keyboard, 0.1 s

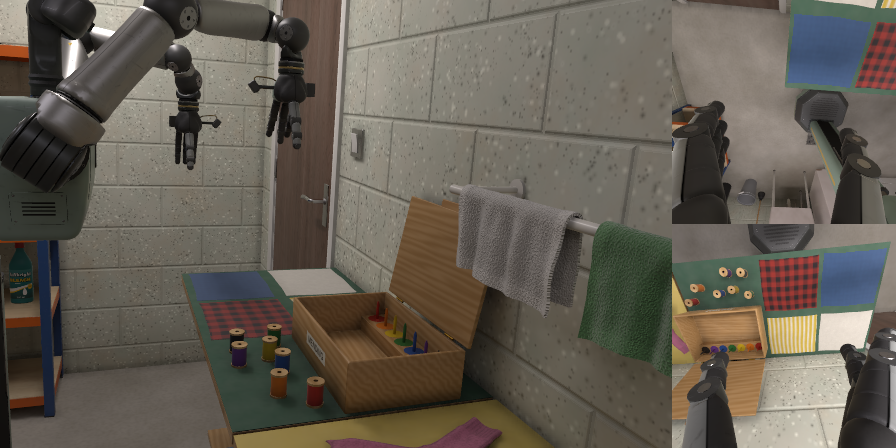R -107 82 1361, 0 100 0, -33 0 94, 126, tips 0 -75 145, 23 100 132, 0 74 147, -23 100 132. L -427 186 1711, 0 100 0, 33 0 -94, 126, tips 0 76 145, 23 -74 147, 0 -74 147, -23 -74 147. Base. Camera 527, 1 20 98, 100 -6 0

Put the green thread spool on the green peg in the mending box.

R> a1 f10 s6 i1 x6 thumb 0 3 0 middle 0 -3 0
